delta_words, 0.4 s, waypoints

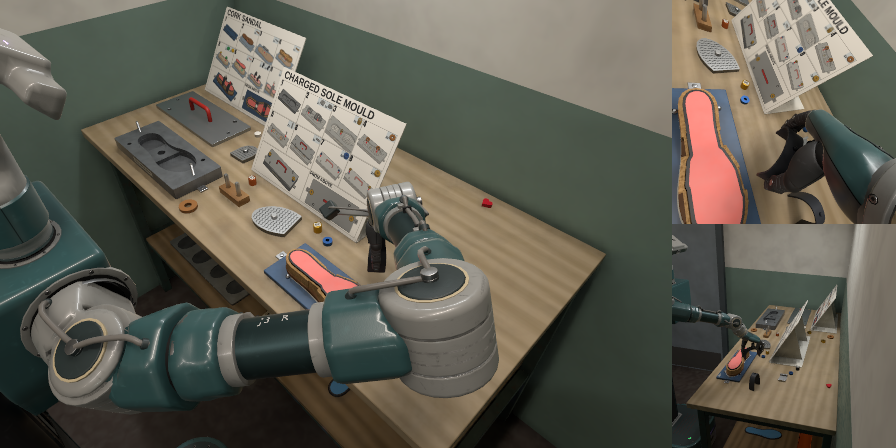R 77 655 644, 0 100 -1, 5 1 100, 77, tips 15 2 125, 23 94 126, 6 94 125, -10 43 56, -22 41 51. Base. Camera 772, 0 68 74, 100 1 0

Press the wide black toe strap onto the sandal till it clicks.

R left 32 near 43 cw 26 close 15t501535497i499483501m500480498r500500500l500500500 B500500500
